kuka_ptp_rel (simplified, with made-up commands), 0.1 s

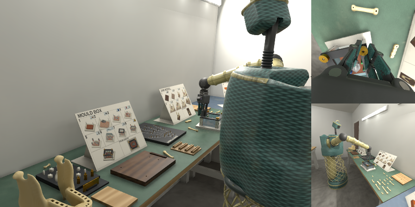R joints 122 53 38 91 -70 -66 -61, 781 -467 971, 0 0 -100, 100 -6 0, 20. Torso joints 687. Base. Camera -543 1039 1487, 76 -61 -22, -61 -79 4

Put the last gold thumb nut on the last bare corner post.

PTP_REL {A1 0.72, A2 -0.57, A3 -1.33, A4 0.02, A5 0.79, A6 0.74, A7 8.73}
GRIP(0.4)
